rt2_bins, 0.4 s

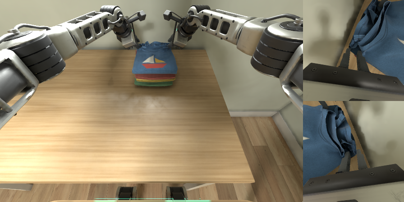R 719 -89 900, 52 32 -79, 86 -19 48, 20. L 718 66 899, 52 -31 -79, -85 -20 -48, 20. Base. Head 0 54. Camera 113 0 1278, 58 0 -81, 0 -100 0

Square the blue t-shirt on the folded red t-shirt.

0 129 124 150 127 124 127 210 129 132 150 128 125 129 208 128 128 128 128 128
